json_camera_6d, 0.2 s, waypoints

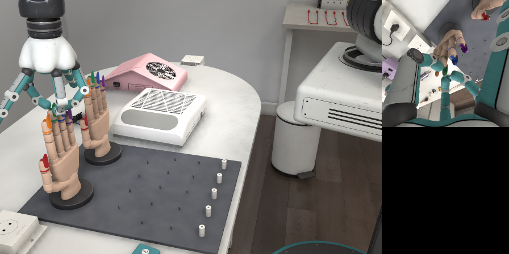R -270 -34 780, -4 90 44, 93 19 -31, 22, tips 0 -19 133, 112 -36 130, 11 15 133, -11 15 133, -113 -37 129. Camera 598, -1 -87 -50
{"arm": {"position": [-0.270, -0.034, 0.780], "rotation": [0.364, -0.399, 0.842, 0.931, 0.194, -0.310], "gripper": 0.022, "thumb": [0.000, -0.019, 0.133], "index": [0.112, -0.036, 0.130], "middle": [0.011, 0.015, 0.133], "ring": [-0.011, 0.015, 0.133], "little": [-0.113, -0.037, 0.129]}}

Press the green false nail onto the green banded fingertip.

{"arm": {"position": [-0.270, -0.034, 0.780], "rotation": [0.364, -0.399, 0.842, 0.931, 0.194, -0.311], "gripper": 0.022, "thumb": [0.000, -0.019, 0.133], "index": [0.112, -0.037, 0.130], "middle": [0.011, 0.015, 0.133], "ring": [-0.011, 0.015, 0.133], "little": [-0.113, -0.036, 0.129]}}
